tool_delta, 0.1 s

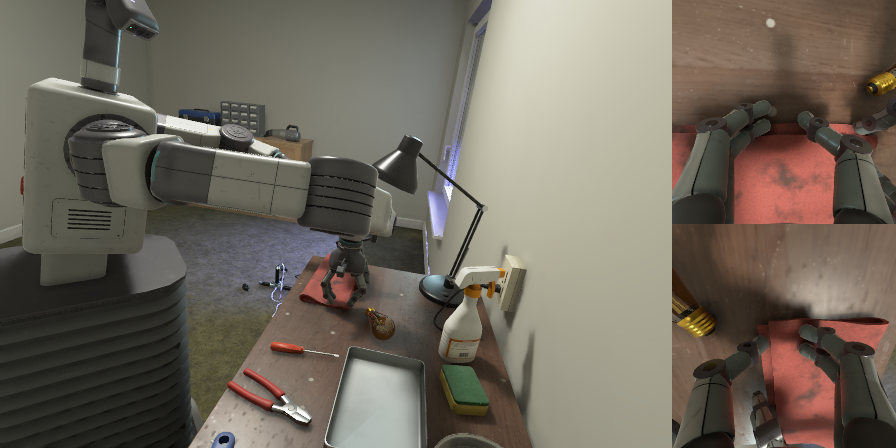R 62 515 821, -4 100 1, -98 -4 22, 33, tips 0 -26 145, 12 25 147, -12 24 147. L 123 511 917, 36 90 -25, -26 -16 -95, 29, tips 0 24 146, 12 -22 147, -12 -23 146. Camera 1297, 3 35 94, 100 -9 0

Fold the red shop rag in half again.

R500503499502500500491t500505500i500495500m500495500 L500500500500500500501t500500500i500500500m500500500
